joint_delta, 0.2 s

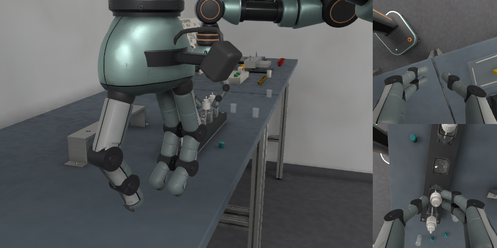R joints -10 24 103 24 -92 9, 369 -355 930, 0 0 -100, 100 -6 0, 25, tips 0 -21 146, 12 21 146, -12 20 147. L joints 2 22 107 23 -108 -120, 421 333 1013, 0 0 -100, 60 80 0, 26, tips 0 22 146, 12 -21 146, -12 -21 147. Torso joints 925. Base. Camera 374 656 1164, 5 -96 -28, -100 -5 0

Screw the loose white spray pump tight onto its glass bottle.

R500502499502501210499t500500500i500499499m500500499 L500500500500500500501t500501500i500500500m500499500 B500500500
